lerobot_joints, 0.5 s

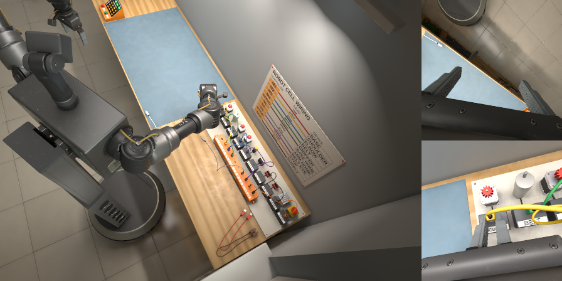R joints 73 13 -108 53 -48 -33 -25, 720 -244 89, 52 -26 -81, -45 -89 0, 15. L joints -15 128 20 129 -67 28 146, 368 436 442, 0 0 -100, 0 100 0, 110. Torso joints 855. Base. Camera -103 -585 1360, 42 18 -89, 59 -80 11
{"right_j1.pos": 73.0, "right_j2.pos": 13.2, "right_j3.pos": -108.4, "right_j4.pos": 52.9, "right_j5.pos": -48.3, "right_j6.pos": -33.4, "right_j7.pos": -25.3, "right_grip.pos": 14, "left_j1.pos": -14.9, "left_j2.pos": 127.7, "left_j3.pos": 20.3, "left_j4.pos": 128.6, "left_j5.pos": -66.6, "left_j6.pos": 28.5, "left_j7.pos": 146.5, "left_grip.pos": 100, "t1.pos": 855.3, "forward.pos": 0.0, "left.pos": 0.0, "turn_left.pos": 0.0}

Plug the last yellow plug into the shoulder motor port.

{"right_j1.pos": 71.7, "right_j2.pos": 12.1, "right_j3.pos": -108.9, "right_j4.pos": 50.1, "right_j5.pos": -46.4, "right_j6.pos": -32.5, "right_j7.pos": -26.6, "right_grip.pos": 0, "left_j1.pos": -15.1, "left_j2.pos": 127.8, "left_j3.pos": 20.4, "left_j4.pos": 128.4, "left_j5.pos": -66.5, "left_j6.pos": 28.5, "left_j7.pos": 146.4, "left_grip.pos": 100, "t1.pos": 855.3, "forward.pos": 0.1, "left.pos": -0.1, "turn_left.pos": 0.0}
